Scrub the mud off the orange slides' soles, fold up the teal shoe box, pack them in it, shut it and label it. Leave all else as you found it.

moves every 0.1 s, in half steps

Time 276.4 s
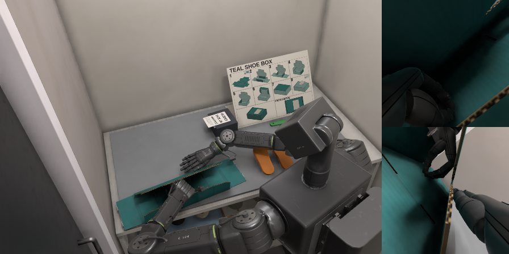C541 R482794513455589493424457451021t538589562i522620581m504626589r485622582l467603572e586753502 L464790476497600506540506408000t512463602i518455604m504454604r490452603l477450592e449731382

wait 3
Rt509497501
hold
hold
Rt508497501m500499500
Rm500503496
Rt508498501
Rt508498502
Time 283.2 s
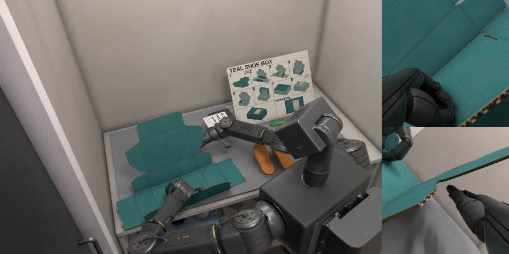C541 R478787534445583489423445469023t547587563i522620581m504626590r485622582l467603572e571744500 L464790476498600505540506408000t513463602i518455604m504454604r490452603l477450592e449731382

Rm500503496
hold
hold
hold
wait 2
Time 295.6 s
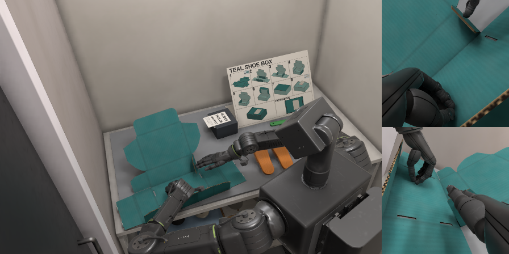C541 R504785500475595482404478516025t547587563i523621581m504627587r485622582l467603572e612746510 L463790476498600506540506408000t513464602i518454604m504453604r490452603l477450592e449731382

R577478492485498495500 Lt501500500i499501500m500501500
R572472480480500496500 Lt501499500
R569464463475504496500
R569456445468506494500m500501499 Lt501500500
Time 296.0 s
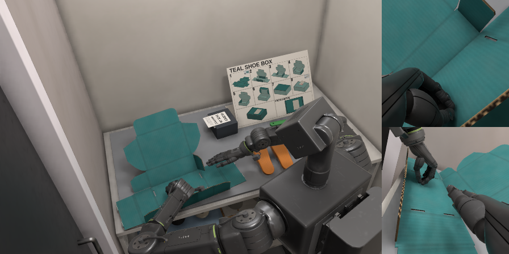C541 R517780497477594473403481518025t547587563i523621581m504629586r485622582l467603572e624742511 L464790476498600506540506408000t512464603i517455604m504454604r490452603l477450592e449731382

R566454430463508496500 Lt501501500m500499500
R560460426463510496500 Lt501502501i500499500
R551472420463512496500m500501499 Lt501502501
R542486415466512496500 Lt501501500i501500500
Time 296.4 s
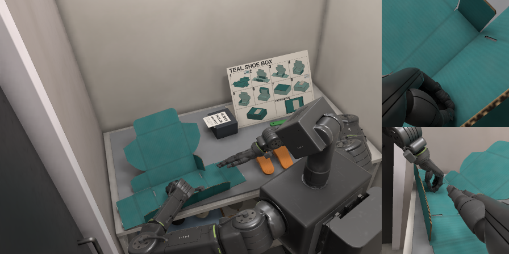C541 R527773485477587456404488526026t547587563i523621581m504630585r485622582l467603572e634740509 L464790476498600506540506408000t512464602i517454604m504453604r490452603l477450592e449731382

R536496412469512496500 Lt501499500i500501500m500501500
R532502411472510496500 Li500502500
R529506419475510496500 Lt501496499i500503499m500501500
R522506433478510496500 Lt501497499i500502499
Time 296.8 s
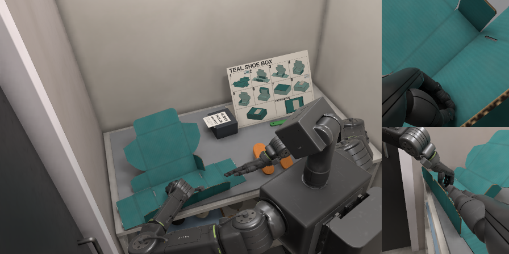C541 R532773470475579444406495534026t547587563i523621581m504631584r485622582l467603572e638744505 L464790476498600506540506408000t512464602i518455605m504454604r490452603l477450592e449731382

R512516451482510498500e509520483 Lt501499500i500501500
R498532469486510499500 Lt501501500m500499500
R487548482490510501500 Lt501502501i499500500
R481556491494508500500 Lt501503501i500499500
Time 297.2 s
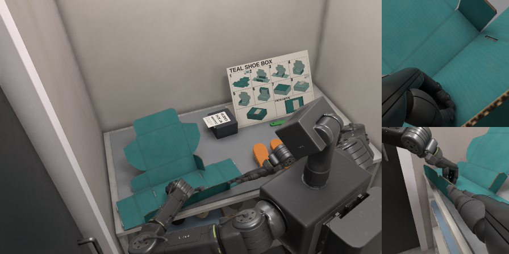C541 R533777464472574439408499540026t547587563i523621581m504631584r485622582l467603572e639748502 L464790476497600506540506408000t512464602i518455604m504454604r490452603l477450592e449731382

R479548503497506500500
R479530522 Lt501502501
R478512544500500500500 Lt501500500i500501500
R475498561503496500500 Lt501499500i500502500m500501500
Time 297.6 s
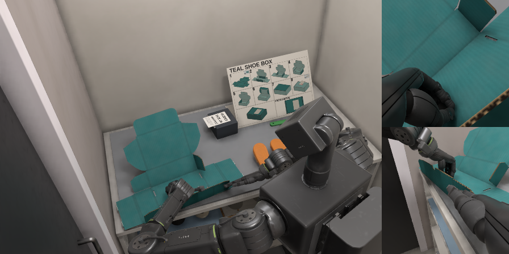C541 R529783467471573438409500542026t547587563i523621581m504630584r485622582l467603572e636751502 L464790476497600506540506408000t512463602i518454604m504453604r490452603l477450592e449731382

R472496567506494500500m499499501
R471496560506492500500
R470498547508490500500m499501498 Lt501500500i500501500
R469500537510486499500m498503496r500498502 Lt500502501i499500500m500499501
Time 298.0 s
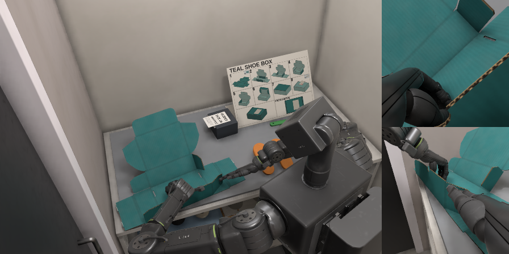C541 R525783476474575439407498538024t547587563i523621581m505625590r485621583l467603572e632747506 L463790476497600506540506408000t513463603i518454605m504454604r490452603l477450592e449731382

R466500528510482499500m497503497r500500499 Lt500506502i500498500m500498501
R465496524508478500500m497504495r500501498
R467492517508474500500m497504495r500502498 Lt500507502i500498501
R468488513506470500500 Lt500508503i500498501m500498501
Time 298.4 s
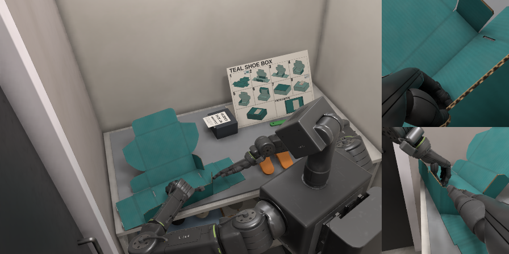C541 R519783481481578440404497526024t547587563i523621581m502626588r485622582l467603572e625745509 L463790476497600506540506408000t512464603i517453605m504453605r490452603l477450592e449731382

R472486505506468500500m500505495 Lt500509503
R473484498503470500500m501504496 Lt500510503m499498501
R473484492501472499500 Lt501512503i501497501
R476486489500476497500e452492509 Lt501513503
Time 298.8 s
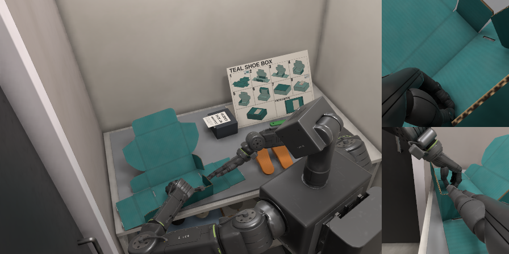C541 R515781481492579440400497509026t547587563i522621581m502631583r485622582l467603572e616745511 L463790476497600506540506408000t512464603i518453605m503453605r490452603l477450592e449731382

R477490484502478496500m502500500 Lt501514503m500498501
R477494478503478497500m501498502 Lt501515503i500497501
R477496472503478497500
R479498471501482499500m500498502 Lt500515503i500497501m500498501
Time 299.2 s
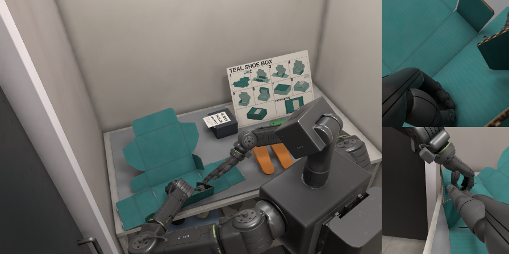C541 R512779478501580440400499496025t547587563i522621581m503629585r485622582l467603572e609744512 L463790476497600506540506408001t513466603i518452605m503452605r490452603l477450592e449731382

R484498477501486499500i501500500 Lt500516503i500497501
R492500486
Lt500516503
hold
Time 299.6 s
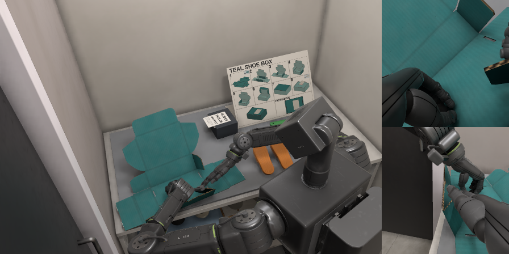C541 R510779476505580440400499490025t547587563i522621581m503629586r485622582l467603572e605744511 L463790476497600506540506408004t513468604i518451606m503452606r490452603l477450592e449731382

hold
Lt500516503i500499500m500499500
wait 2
Li500501500m500501500
Lt499516504
hold
Lt499517503
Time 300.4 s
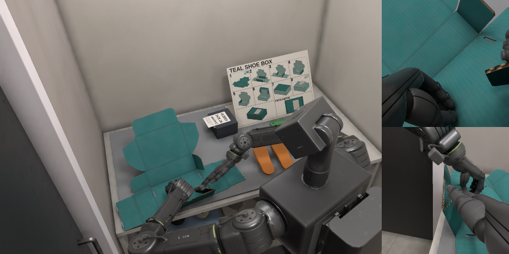C541 R510779475505580440400499490025t547587563i522621581m503629586r485622582l467603572e605744511 L463789476497600506540506408004t513468605i518451606m503452606r490452603l477450592e449731382

Ri501499500
hold
hold
Ri500501500 Lt499518502
